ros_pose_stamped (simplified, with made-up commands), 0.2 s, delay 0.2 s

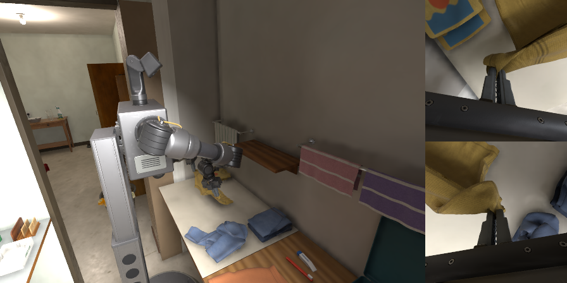R 409 52 150, 30 4 -95, 71 -68 20, 4. L 386 438 149, 14 -1 -99, -63 -77 -8, 4. Base. Camera 0 -971 874, 34 88 -33, 92 -38 -5
right_pose: {position: {x: 0.4087, y: 0.0519, z: 0.1501}, orientation: {x: 0.904, y: 0.399, z: 0.147, w: 0.045}}
right_gripper: {position: 0.0038}
left_pose: {position: {x: 0.3857, y: 0.4381, z: 0.1493}, orientation: {x: -0.938, y: 0.339, z: -0.065, w: 0.020}}
left_gripper: {position: 0.0039}
base: {forward: 0.0000, left: 0.0000, turn_left: 0.000}

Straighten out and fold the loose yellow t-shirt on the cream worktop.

right_pose: {position: {x: 0.3592, y: 0.0478, z: 0.1402}, orientation: {x: 0.926, y: 0.367, z: 0.076, w: 0.028}}
left_pose: {position: {x: 0.3320, y: 0.4407, z: 0.1387}, orientation: {x: -0.952, y: 0.304, z: -0.031, w: 0.014}}
left_gripper: {position: 0.0000}
